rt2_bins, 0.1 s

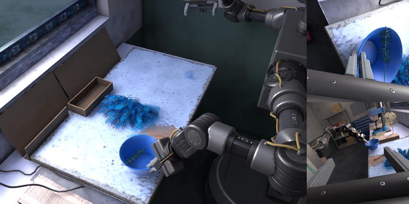R 472 -55 362, -16 98 -7, 98 15 -14, 110. L 398 601 108, 53 7 -84, 73 -54 42, 6. Camera 150 1142 955, 30 -67 -68, -91 -41 0

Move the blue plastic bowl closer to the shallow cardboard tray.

0 128 128 128 128 128 128 0 134 115 136 126 127 122 245
